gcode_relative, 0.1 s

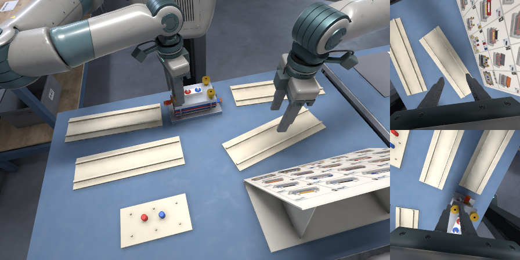R 394 17 118, 1 0 -100, -89 -45 0, 26. L 497 312 130, 0 0 -100, 100 2 0, 68. Base. Camera 861 98 603, -57 -4 -82, 0 100 -5

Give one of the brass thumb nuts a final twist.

T1 G91 G1 X0.0 Y0.0 Z0.0 A0.0 B-0.2 C-12.2 S0.0
